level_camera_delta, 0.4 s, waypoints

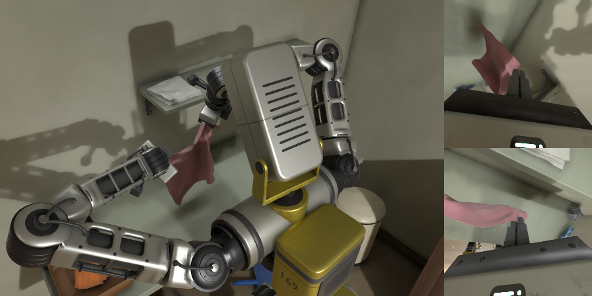R -32 578 893, -16 86 48, 42 -38 82, 2. L -176 646 797, -9 61 79, -68 -62 40, 2. Base. Camera 917, 0 60 80, 100 0 0

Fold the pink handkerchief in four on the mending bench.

R496509499518473488498 L490493494500496512498
